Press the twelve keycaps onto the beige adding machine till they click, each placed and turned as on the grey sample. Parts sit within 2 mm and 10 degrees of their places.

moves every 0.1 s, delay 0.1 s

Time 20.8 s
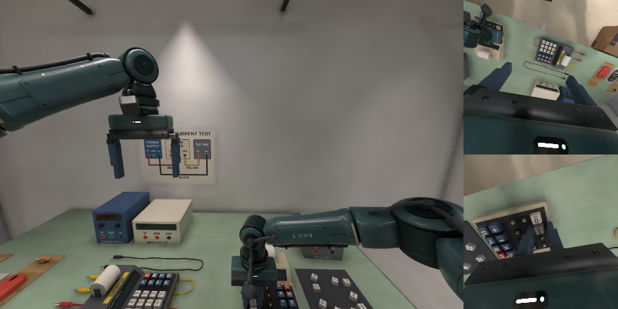C511 R514618339502600498400502503025e579541309 L454529337499600500400499494110e413507285

R500487500
R503477500500500500503
R513480499500503500500
R526492500500506500500
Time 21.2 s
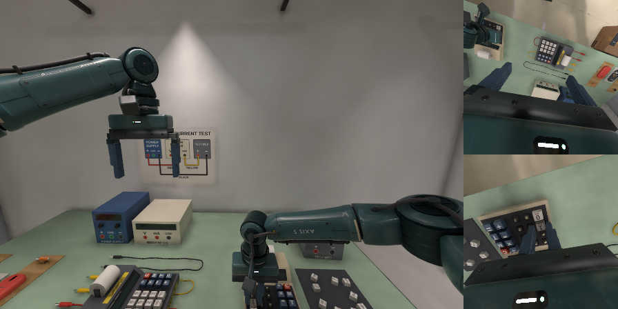C511 R515613339501600498400502503022e580538308 L454528337499600500400499494110e413507285

R541499500500510500500
R551500501500512500500e539497481
R556502500500513500500e539498478
R556504499499514500500e538501477
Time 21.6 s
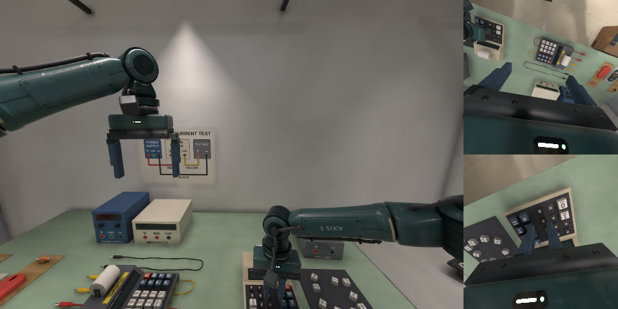C511 R530611339501600498401501516024e593536303 L454528337499600500400499494110e413507285

R555507499499514500500
R555509499500513499500
R553511499500512499500
R548511501500512500500
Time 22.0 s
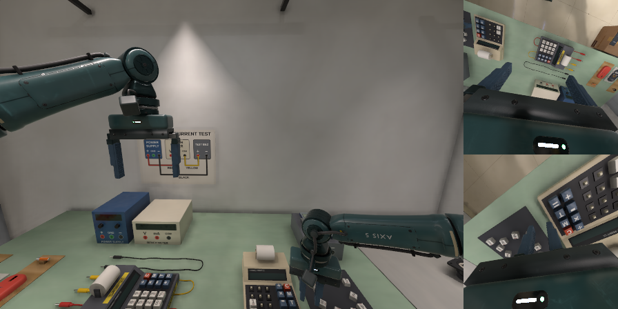C511 R554614339500600497406501535024e608539293 L454529337499600500400499494110e413507285

R538511501500509500500
R527509500500506499500
R514509500
R504511500500501500500
